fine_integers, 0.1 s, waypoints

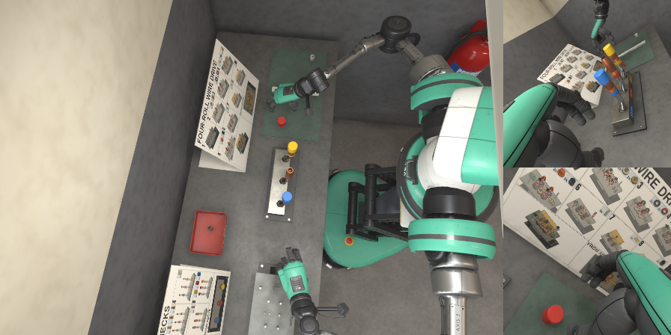R 508 -242 144, 0 -1 -100, 100 0 0, 56, tips 15 11 124, 24 82 125, 6 82 125, -10 40 66, -22 39 60. L 418 304 208, 14 -38 -91, -32 86 -41, 37, tips 15 -21 124, 24 -73 125, 6 -73 125, -10 -41 66, -21 -40 59. Base. Camera 493 336 1281, 8 -28 -96, -99 -13 -5
50765,-24188,14361,22152,22231,-96,5629,1469,1092,12410,2382,8194,12545,621,8248,12542,-983,4012,6577,-2163,3932,5990,41815,30401,20815,-5277,29550,-6244,3748,1472,-2053,12417,2428,-7289,12525,621,-7314,12507,-1015,-4067,6573,-2098,-3952,5913,0,0,0

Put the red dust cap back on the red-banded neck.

50892,-24826,6477,22166,22131,-550,5584,1411,1146,12434,2380,8210,12546,604,8206,12554,-983,4012,6581,-2150,3932,6001,41840,30364,20831,-5326,29542,-6216,3792,1483,-2089,12410,2426,-7293,12523,617,-7383,12490,-1016,-4065,6539,-2076,-3949,5909,-5,11,7
